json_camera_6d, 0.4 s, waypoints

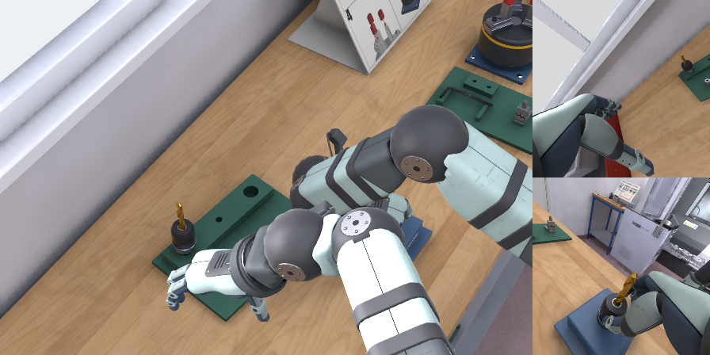R 196 57 1428, 16 24 96, 95 24 -22, 19, tips 12 18 104, 12 61 105, 5 37 53, -9 36 47. L -51 143 1027, 2 64 77, 94 26 -23, 81, tips 13 10 103, 18 -89 104, 3 -89 105, -11 -90 102. Base. Camera 1229, -1 -64 -77
{"right": {"position": [0.196, 0.057, 1.428], "rotation": [0.283, -0.940, 0.190, 0.945, 0.240, -0.221], "gripper": 0.019, "thumb": [0.012, 0.018, 0.104], "index": [0.012, 0.061, 0.105], "middle": [0.005, 0.037, 0.053], "ring": [-0.009, 0.036, 0.047]}, "left": {"position": [-0.051, 0.143, 1.027], "rotation": [0.351, -0.724, 0.594, 0.936, 0.261, -0.235], "gripper": 0.081, "thumb": [0.013, 0.010, 0.103], "index": [0.018, -0.089, 0.104], "middle": [0.003, -0.089, 0.105], "ring": [-0.011, -0.090, 0.102]}, "base": [0.000, 0.000, 0.000]}

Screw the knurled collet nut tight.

{"right": {"position": [0.196, 0.057, 1.428], "rotation": [0.334, -0.925, 0.178, 0.923, 0.284, -0.259], "gripper": 0.005, "thumb": [0.015, 0.042, 0.097], "index": [0.016, 0.036, 0.097], "middle": [0.005, 0.037, 0.053], "ring": [-0.009, 0.036, 0.047]}, "left": {"position": [-0.051, 0.143, 1.028], "rotation": [0.351, -0.724, 0.594, 0.936, 0.261, -0.234], "gripper": 0.081, "thumb": [0.013, 0.010, 0.103], "index": [0.018, -0.089, 0.104], "middle": [0.003, -0.089, 0.105], "ring": [-0.011, -0.090, 0.102]}, "base": [0.000, 0.000, 0.000]}
